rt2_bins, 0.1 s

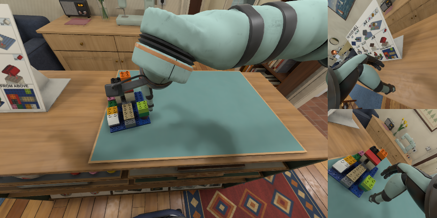R 493 -11 106, 1 2 -100, 99 15 1, 61, tips 13 3 105, 18 76 106, 4 76 105. L 437 322 151, 0 0 -100, -77 -64 0, 57, tips 13 -5 105, 18 -74 106, 3 -74 105. Base. Head -9 32. Camera 250 -12 348, 63 -13 -77, -14 -99 5

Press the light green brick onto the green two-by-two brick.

0 125 117 133 128 130 124 1 128 126 128 128 128 128 128 129 128 128 128 128 128 128 128 0 128 131 127 128 126 127 128 125 128 128 128 128 128 128
